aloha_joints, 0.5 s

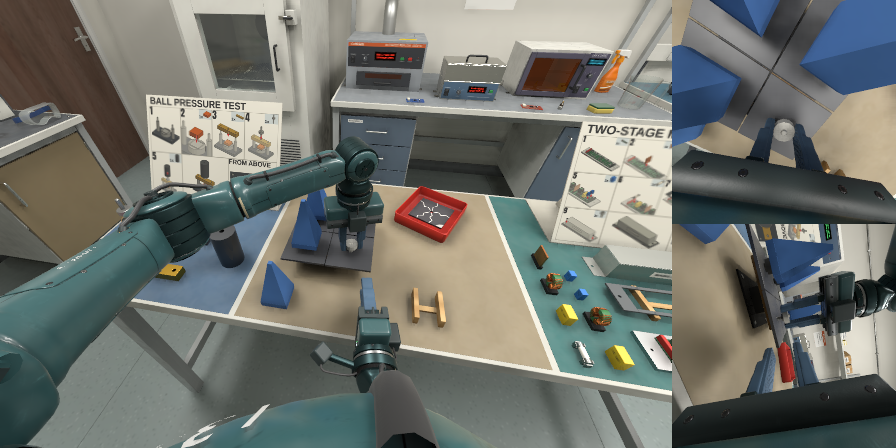R joints 4 15 -62 111 -70 -55 -12, 418 14 71, 98 18 -5, 5 0 100, 26. L joints 71 15 -72 75 68 -96 75, 527 59 80, 1 0 -100, 34 -94 0, 26. Torso joints 400. Base. Camera 111 15 515, 73 14 -67, 18 -98 0
[1.235, 0.270, -1.259, 1.306, 1.192, -1.680, 1.314, 0.24, 0.068, 0.263, -1.081, 1.932, -1.215, -0.953, -0.217, 0.23, 0.400, 0.000, 0.000, 0.000]

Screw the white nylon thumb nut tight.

[1.227, 0.269, -1.262, 1.302, 1.185, -1.670, 1.311, 0.20, 0.068, 0.263, -1.081, 1.932, -1.215, -0.953, -0.216, 0.23, 0.400, 0.000, 0.000, 0.000]
